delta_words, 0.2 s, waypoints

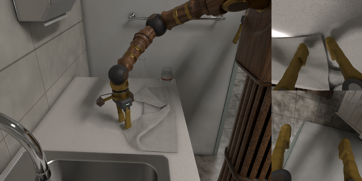R 558 281 1043, 0 100 -1, -100 0 6, 100. L -48 510 685, 8 100 1, -51 3 86, 38. Camera 538, 0 47 88, 100 1 0

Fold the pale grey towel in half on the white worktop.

R away 1 L right 6 down 13 near 12 tipaway 0 close 25
